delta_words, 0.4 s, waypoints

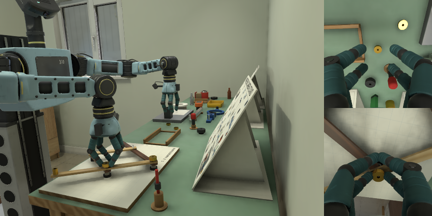R -176 283 655, 0 100 0, 98 0 -19, 0, tips 19 -4 130, 19 6 131, -19 17 130, -19 -16 130. L 31 234 1117, -1 100 0, 42 0 91, 36, tips 19 26 131, 19 -26 131, -19 -26 131, -19 26 131. Base. Camera 326, -1 20 98, 100 5 0

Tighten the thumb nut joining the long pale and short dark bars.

R right 6 near 3 cw 21t500514492i500479488m500479491r500521490 L right 0t500500500i500501500m500500500r500501501 B500500500
